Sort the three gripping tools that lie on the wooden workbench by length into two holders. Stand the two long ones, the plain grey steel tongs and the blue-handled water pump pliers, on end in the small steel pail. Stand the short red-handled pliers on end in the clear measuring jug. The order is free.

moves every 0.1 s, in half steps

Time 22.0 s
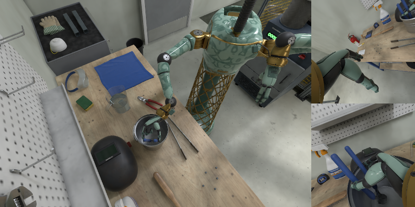C558 R488685314499542409400500501039t514503605i512571605m506538553e507646404 L600640349500600500525500597080t513510603i518411604m503411605e661606380

Rt500497500i500504500
Rt499493500i500509500m500499502
Rt499495500m500499506
Rt500498500i501505500m500498506
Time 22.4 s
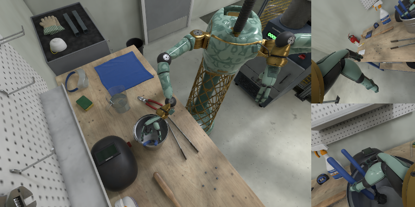C558 R487685314499542409400500502049t513497605i512580605m506537556e507646404 L600640349500600500525500597080t513510603i518411604m503411605e661606380

Rm500499506
Rt500501500m500500504
hold
Rm500501502
hold
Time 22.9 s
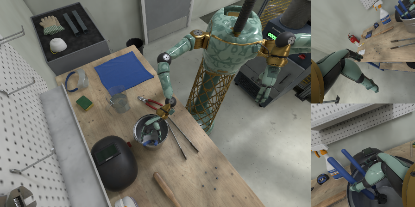C558 R487685314499543409400500501048t513498605i513580605m506537562e507646404 L600640349500600500525500597080t513510603i518411604m503411605e661606380

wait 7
R502498504
hold
hold
R504480527
R505462551502498501500e469480544
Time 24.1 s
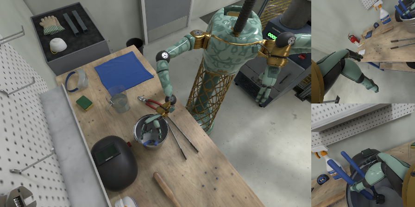C558 R488682318499543410400500501048t513498605i513580605m506537562e505645406 L600640348500600500525500597080t513510603i518411604m503411605e661606380

R508446569509492504500e464468560
R516436579520488506500e466462571
R533434578525484506500
R551436568526482507500
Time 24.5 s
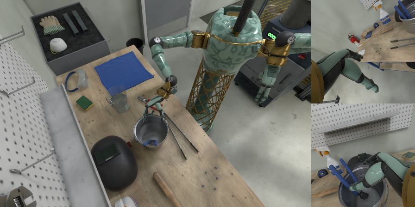C558 R492669334505555417400497492048t513498605i513580605m506537562e497638423 L600640349500600500525500597080t513510603i518411604m503411605e661606380

R573446542529482507500
R590462512529482507500
R598490484526482507500
R597516467526482507500
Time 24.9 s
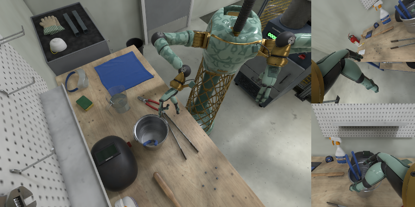C558 R511664335512572431403494478048t513498605i513580605m506537562e500629420 L600640349500600500525500597080t513510603i518411604m503411605e661607380

R584542459527482506500
R569562459527482506500
R552578464525482506500e540524433
R538588470525482506500e537536443
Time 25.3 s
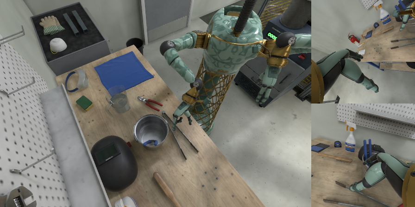C558 R525679326515585449407496464048t513498605i513580605m506537562e510629404 L600640348500600500525500597080t513510603i518411604m503411605e661606380

R527596480526482505500e535544449
R519600486525482506500
R511598490522484507500
R506586494517488504500
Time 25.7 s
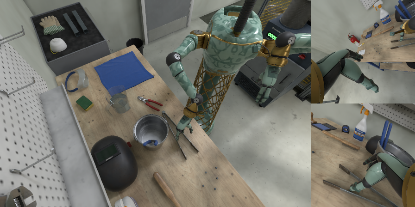C558 R529701323517593468412499452048t513498605i513580605m506537562e517638395 L600640348500600500525500597080t513510603i518411604m503411605e661606380

R502552501509494501500
hold
hold
hold
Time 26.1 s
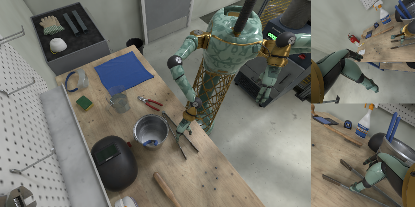C558 R529706323517594470413500451048t513498605i513580605m506537562e518641394 L600640349500600500525500597080t513510603i518411604m503411605e661606380

hold
hold
R499502502
hold
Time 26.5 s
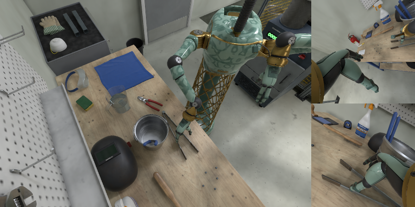C558 R529706323517594470413500451048t513498605i513580605m506537562e518641394 L600640348500600500525500597080t513510603i518411604m503411605e661606380

hold
hold
R501522503t500493499i500507499
R501548503500498500500
R500554504
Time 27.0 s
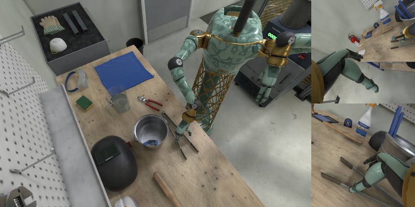C558 R529711323517594470413500450056t513493604i513586605m506537562e519645393 L600640349500600500525500597080t513510603i518411604m503411605e661606380

R498548506
R500540507
R503530507
R502514504
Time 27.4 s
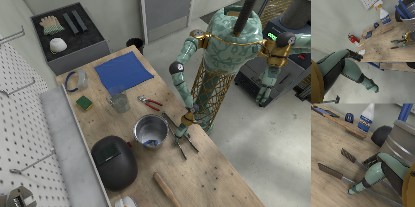C558 R529720323518594470413500450058t513491604i513587604m506537562e521650392 L600640348500600500525500597080t513510603i518411604m503411605e661606380

hold
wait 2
R500500504
Rt500508501i500495501
R502498504
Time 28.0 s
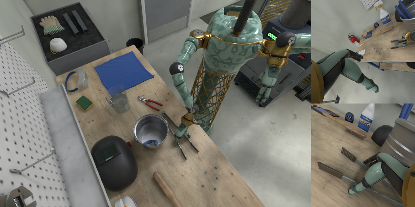C558 R529721323517594470413500450056t513493604i513586605m506537562e521651392 L600640348500600500525500597080t513510603i518411604m503411605e661606380

Rt500507501i500494501
Rt500505500i500495500
Rt499504500i500496500
Rt500504500i500497500
Rt499500500i500496500
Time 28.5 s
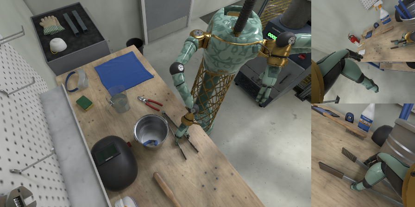C558 R529721323517594470413500450043t513502605i513578606m506537562e521650392 L600640349500600500525500597080t513510603i518411604m503411605e661606380

Rt500499500
Ri500496500
Ri500496500
hold
R500498507t500507500i500494500
